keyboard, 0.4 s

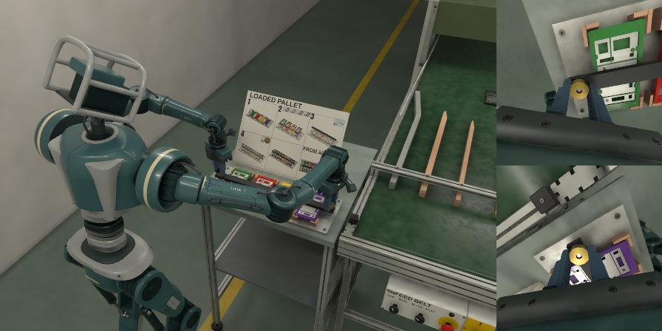R 271 1066 1171, -1 100 -1, -70 -1 -72, 27. L -125 1064 1369, 0 100 0, 62 0 -78, 27. Base. Camera 1121, -1 60 80, 100 1 0

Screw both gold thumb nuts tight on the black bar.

R> d1 f1 e3 x27 L> s1 e11 x27
